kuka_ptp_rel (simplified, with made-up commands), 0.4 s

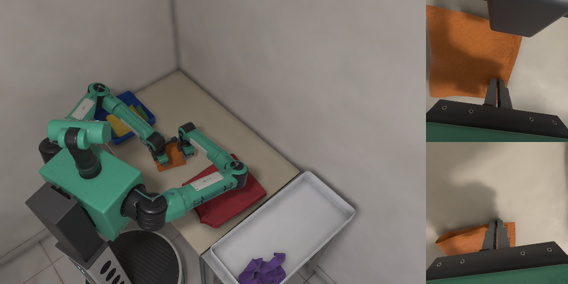R joints 74 24 -93 95 -97 79 105, 539 -38 14, -12 8 -99, -56 -83 0, 4. L joints 83 23 -108 116 -112 72 -116, 446 20 21, 10 -7 -99, -57 -82 0, 4. Torso joints 644. Base. Camera -300 -748 1543, 52 33 -79, 53 -85 0

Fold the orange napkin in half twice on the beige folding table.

R: GRIP(7.0)
L: PTP_REL {A1 -0.32, A2 0.48, A3 -0.21, A4 0.25, A5 -0.70, A6 -0.64, A7 -0.46}
L: GRIP(7.1)
